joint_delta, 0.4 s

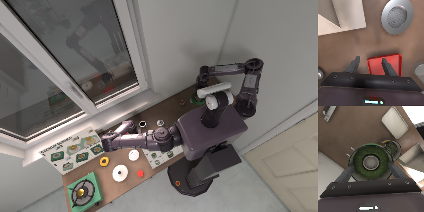R joints 102 48 -114 111 -73 2 93, 437 -205 1047, 0 0 -100, -86 51 0, 104. L joints 72 71 -121 94 -42 -9 106, 350 409 840, 0 0 -100, 9 100 0, 66. Torso joints 880. Base. Camera -168 274 2118, 51 -10 -85, -33 -94 -8

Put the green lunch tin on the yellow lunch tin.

R494438501473514508540506 L501501500502499499500500 B500500500
